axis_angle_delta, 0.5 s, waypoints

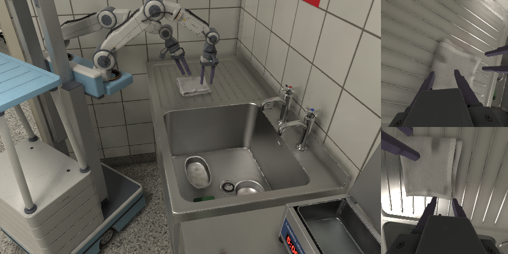R 597 -563 961, -3 7 -100, 72 -69 -7, 39. L 623 -416 961, 18 -38 -91, -31 -89 32, 50. Camera -614 -1267 1690, 67 45 -59, 56 -83 1

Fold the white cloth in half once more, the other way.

right position: 0.5 -0.5 1.2; rotation: 0.92 0.38 0.00 1.9
left position: -3.0 -1.0 0.5; rotation: -0.13 0.69 0.71 23.9; gripper: 4.7
